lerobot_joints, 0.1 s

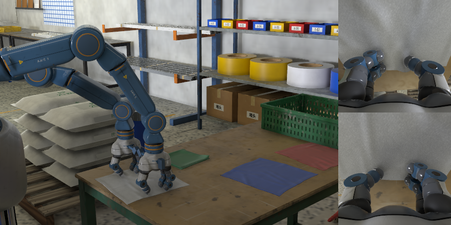R joints 21 60 -18 81 -4 30 -21, 477 -414 23, 0 0 -100, 100 -8 0, 41, tips 0 -32 116, 15 31 117, -15 31 117. L joints -35 103 -1 31 -18 60 42, 491 -230 21, 0 0 -100, -100 8 0, 35, tips 0 29 114, 15 -29 116, -15 -29 116. Torso joints 249. Camera -348 -1527 633, 60 76 -26, 78 -63 -2
{"right_j1.pos": 20.9, "right_j2.pos": 60.3, "right_j3.pos": -17.9, "right_j4.pos": 81.2, "right_j5.pos": -4.0, "right_j6.pos": 30.0, "right_j7.pos": -20.7, "right_grip.pos": 35, "right_thumb_x.pos": 0.0, "right_thumb_y.pos": -32.0, "right_thumb_z.pos": 115.7, "right_index_x.pos": 15.3, "right_index_y.pos": 31.2, "right_index_z.pos": 117.0, "right_middle_x.pos": -15.3, "right_middle_y.pos": 31.1, "right_middle_z.pos": 117.0, "left_j1.pos": -35.2, "left_j2.pos": 102.6, "left_j3.pos": -0.5, "left_j4.pos": 30.7, "left_j5.pos": -18.1, "left_j6.pos": 59.9, "left_j7.pos": 41.7, "left_grip.pos": 31, "left_thumb_x.pos": 0.0, "left_thumb_y.pos": 28.9, "left_thumb_z.pos": 114.4, "left_index_x.pos": 15.2, "left_index_y.pos": -28.7, "left_index_z.pos": 116.4, "left_middle_x.pos": -15.2, "left_middle_y.pos": -28.6, "left_middle_z.pos": 116.4, "t1.pos": 249.3}

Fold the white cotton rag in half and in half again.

{"right_j1.pos": 21.1, "right_j2.pos": 60.5, "right_j3.pos": -17.8, "right_j4.pos": 81.4, "right_j5.pos": -4.0, "right_j6.pos": 29.5, "right_j7.pos": -20.8, "right_grip.pos": 26, "right_thumb_x.pos": 0.0, "right_thumb_y.pos": -25.0, "right_thumb_z.pos": 113.7, "right_index_x.pos": 15.3, "right_index_y.pos": 26.2, "right_index_z.pos": 116.0, "right_middle_x.pos": -15.3, "right_middle_y.pos": 26.1, "right_middle_z.pos": 116.0, "left_j1.pos": -35.2, "left_j2.pos": 102.8, "left_j3.pos": -0.7, "left_j4.pos": 30.8, "left_j5.pos": -18.2, "left_j6.pos": 59.6, "left_j7.pos": 41.8, "left_grip.pos": 19, "left_thumb_x.pos": 0.0, "left_thumb_y.pos": 22.1, "left_thumb_z.pos": 112.0, "left_index_x.pos": 15.2, "left_index_y.pos": -22.2, "left_index_z.pos": 114.8, "left_middle_x.pos": -15.2, "left_middle_y.pos": -22.2, "left_middle_z.pos": 114.8, "t1.pos": 249.1}
